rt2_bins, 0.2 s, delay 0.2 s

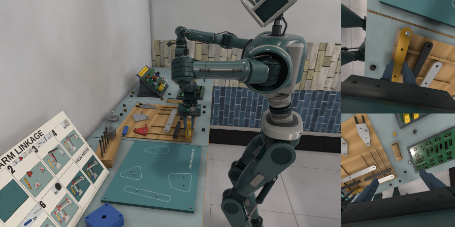R 537 -266 240, 0 0 -100, 0 -100 0, 110. L 373 116 41, 1 -1 -100, 98 21 1, 23. Base. Camera 59 1230 652, 31 -85 -42, -94 -34 -1

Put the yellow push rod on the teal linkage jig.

0 128 128 128 128 128 128 0 129 163 129 127 128 154 219 128 128 128
